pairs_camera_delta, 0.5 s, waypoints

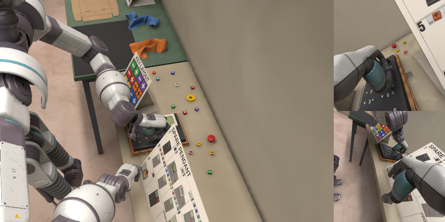R -153 298 1370, 1 63 78, 37 -73 58, 70, tips 21 13 153, 30 103 155, 6 104 155. L -29 117 1601, 16 61 78, -93 37 -9, 3, tips 25 -40 134, 27 -72 136, 9 -55 79. Base. Camera 2094, 1 -67 -74

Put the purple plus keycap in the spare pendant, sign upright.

R: position x=+0 y=+0 z=+0 thumb thumb_x=+0 thumb_y=+0 thumb_z=+0 index index_x=+0 index_y=+0 index_z=+0 middle middle_x=+0 middle_y=+0 middle_z=+0 | L: position x=+1 y=+1 z=+2 rotation rx=-0.1 ry=+0.1 rz=+0.0 grip=-3 thumb thumb_x=+2 thumb_y=-11 thumb_z=-5 index index_x=+2 index_y=+10 index_z=-5 middle middle_x=+0 middle_y=+0 middle_z=+0
